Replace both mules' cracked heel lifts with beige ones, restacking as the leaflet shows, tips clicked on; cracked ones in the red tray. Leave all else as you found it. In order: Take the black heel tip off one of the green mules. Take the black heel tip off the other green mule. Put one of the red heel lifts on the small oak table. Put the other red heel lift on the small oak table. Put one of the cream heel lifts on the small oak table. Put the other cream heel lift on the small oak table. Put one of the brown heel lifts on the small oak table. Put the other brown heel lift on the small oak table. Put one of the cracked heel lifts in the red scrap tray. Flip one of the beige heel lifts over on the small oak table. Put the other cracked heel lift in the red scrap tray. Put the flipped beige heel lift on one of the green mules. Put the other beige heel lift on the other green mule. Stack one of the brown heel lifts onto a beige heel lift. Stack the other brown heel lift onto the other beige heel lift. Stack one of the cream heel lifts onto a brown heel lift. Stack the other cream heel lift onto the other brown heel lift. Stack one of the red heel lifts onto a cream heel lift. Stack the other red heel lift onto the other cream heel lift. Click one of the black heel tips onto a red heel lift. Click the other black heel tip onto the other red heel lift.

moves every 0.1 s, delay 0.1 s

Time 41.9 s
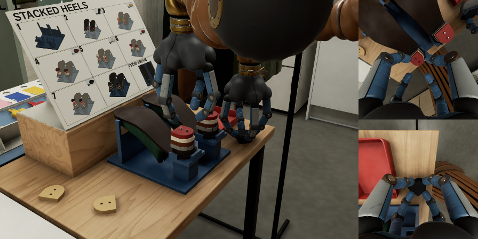C526 R546624486501600500518500402037t500472678i529500679m501529678r471501678e599513406 L501584437500600500556500583061t500540679i540500679m500460679r460500679e519511334

R500501498
hold
R501500499
R501500499
R500501499
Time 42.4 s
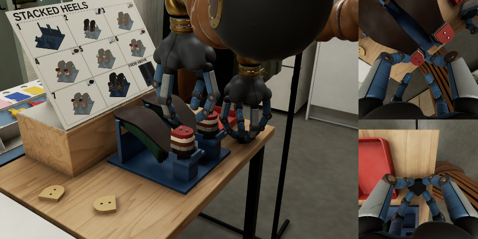C526 R546625486501600500518500402037t500472678i529500679m501529678r471501678e599513406 L501584437500600500556500583061t500540679i540500679m500460679r460500679e519511334

R500501499
hold
R500500498
R500501498
hold
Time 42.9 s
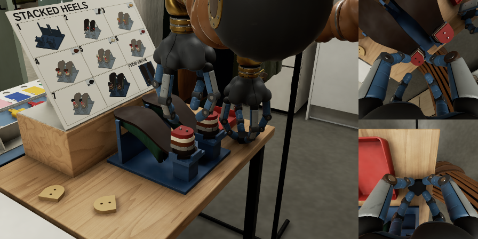C526 R545626486501600500518500402037t500472678i529500679m501529678r471501678e599513407 L501584437500600500556500583061t500540679i540500679m500460679r460500679e519511334

R500499499
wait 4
Ri476503488m499477488r523501488
R501499499t500509495i483502492m499484492r517501492
Rt500503499i495500498m500495498r505500498 L500503498
Rt500499500i501500500m500501500r499500500 L500506498
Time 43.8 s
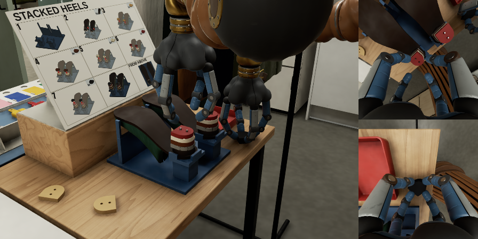C526 R545626486501600500518500402037t500472678i529500679m500529678r471500678e599513407 L501584437500600500556500583061t500540679i540500679m500460679r460500679e519511334

Rt500499500i501500500r499500500 L500510498
Rt500498500i502500500m500501500r499500500 L500512499
R500496498t500498500i502500500m500502500r498500500 L501513499
R500492498t500493500i508500500m500506500r494500500 L501513498
R500486499t500491500i509500499m500509500r492500500 L500513498
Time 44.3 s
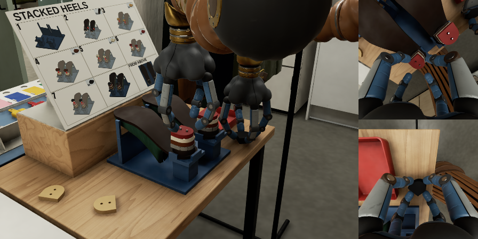C526 R545625486501600500518500402043t500469678i531500679m500532679r468500679e599513406 L500590437500600500556500583061t500540679i540500679m500460679r460500679e519511334

R500481499m500507500 L500513498
R500477499500502500500t500496501i504500500 L500510498
R500474498500504500500 L500506498
R499469497500507500500
R498465497500510500500 L501500498
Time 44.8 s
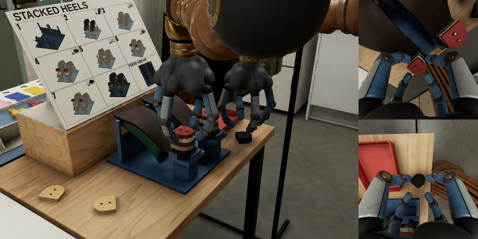C526 R545613485500600500514500401060t500460679i540500679m500540679r460500679e603512403 L500597437500600500556500583061t500540679i540500679m500460679r460500679e519511335

R498464497500510500500
R499466497499510500500
R499471497499508500500
R498478498500506500500
R498485499500504500500
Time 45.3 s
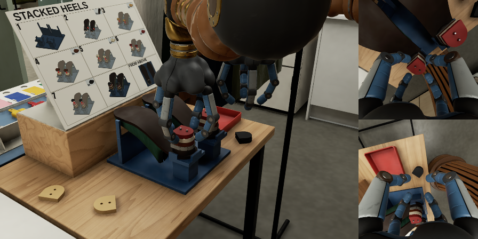C526 R544596484500600500497500400061t500460679i540500679m500540679r460500679e605512400 L500597436500600500556500583061t500540679i540500679m500460679r460500679e519511335

R500491499499503500500
hold
R500498499500500500500
hold
hold
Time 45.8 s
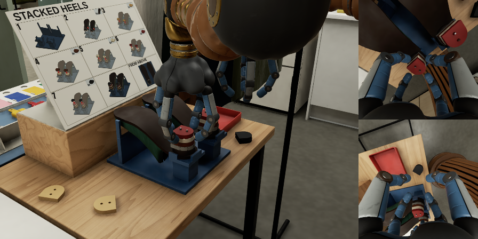C526 R544592484500600500493500400061t500460679i540500679m500540679r460500679e605512400 L500597436500600500556500583061t500540679i540500679m500460679r460500679e519511335

Lm500501500
Lt500495500i495500500m500505500r505500500
hold
Lt500495500i495500500m500505500r505500500
Lt500495500i495500500m500505500r505500500
Lt500495500i495500500m500505500r505500500
Lt500495500i495500500m500505500r505500500
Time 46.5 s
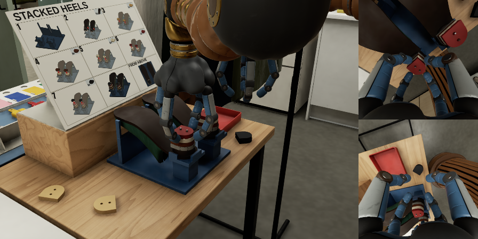C526 R544592484500600500493500400061t500460679i540500679m500540679r460500679e605512400 L500597436500600500556500583049t500534679i534500679m500466679r466500679e519511335

Lt500495500i499500500m500505500r505500500
Lt500501500m500502500r505500500
Lt500498499i496500499m500504499r503500499
Lt500494497i490500496m500508496r507500496
Lt500491497i487500495m500511495r509500495
Lt500491496i487500494m500512494r511500495
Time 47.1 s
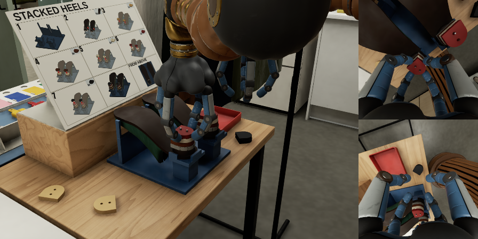C526 R544592484500600500493500400061t500460679i540500679m500540679r460500679e605512400 L500597436500600500556500583041t500530679i532500679m500470679r471500679e519511335

Lt500491496i485500494m500513494r512500495
R501499498 L500498499t500492497i487500495m500511495r510500496
L500496499t500491496i486500494m501513494r511500495
L500495498r512500495
L500494498t500494497i490500495m501509496r508500496
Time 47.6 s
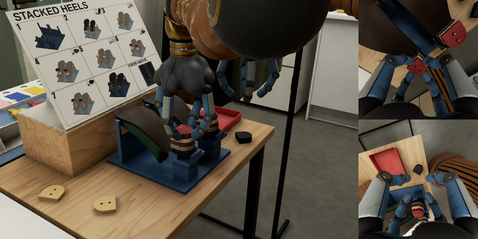C526 R544592484500600500493500400061t500460679i540500679m500540679r460500679e605512400 L500596436500600500556500583040t500529679i531500679m500470679r471500679e519511335

L500494499
L501494499
L501494499t500493497i488501495m501511495r510499496
L501494498t500492496i487501494m501512494r511499495
L500494498t500491496i486500494m501513494r512500495
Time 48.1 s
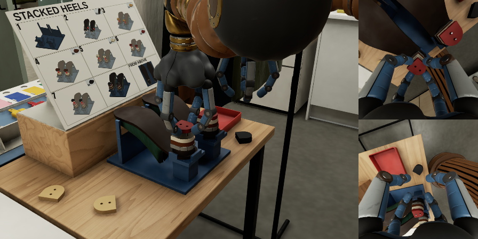C526 R544592484500600500493500400061t500460679i540500679m500540679r460500679e605512400 L500593436500600500556500583040t500530679i531500679m500470679r471500678e519511334

L500495499
L500497499
hold
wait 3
L500495499
L500492498
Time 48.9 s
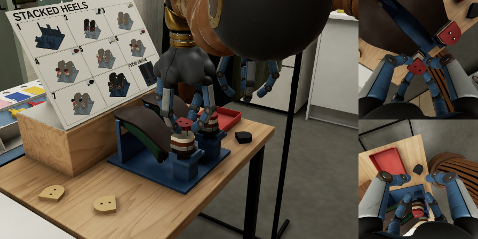C526 R544592484500600500493500400061t500460679i540500679m500540679r460500679e605512400 L500592436500600500556500583040t500530679i531500679m500470678r471500678e519511334

L498493492
L495494486
L491497477
L487500469
L484501462
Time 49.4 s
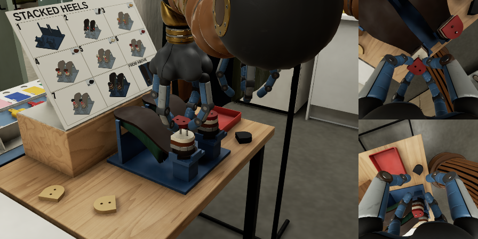C526 R544592484500600500493500400061t500460679i540500679m500540679r460500679e605512400 L498589431500600500556500583040t500530679i531500679m500470678r471500678e520512329

L482501459
L483504459
L484509462
R498499497500502500500 L487516470
R495499494500504500500 L491523479
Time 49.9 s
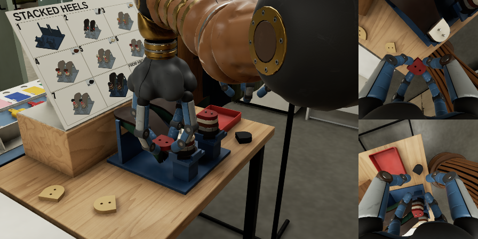C526 R544592484500600500493500400061t500460679i540500679m500540679r460500679e605512400 L489591410500600501556499583040t500530679i531500679m500470678r471500678e526514312

R490497490500506500500 L494531486
R485496486500509500500 L496537490
R480495481500512500500 L498538492
R477494477500515500500 L499536494
R475494475500516500500 L499530495
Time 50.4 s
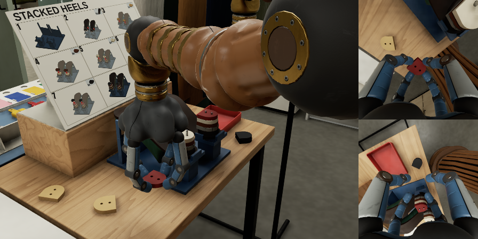C526 R537590478500600500478500402061t500460679i540500679m500540679r460500679e605511399 L485609402501600500556500583040t500529679i531500679m500470678r471500678e526514310

R473494474500516500500 L499523497
R473494475500516500500 L500516498
R475495477500515500500e491501498 L501511498
R479499481499511501500 L501509498
R484504485499507501500 L501508498
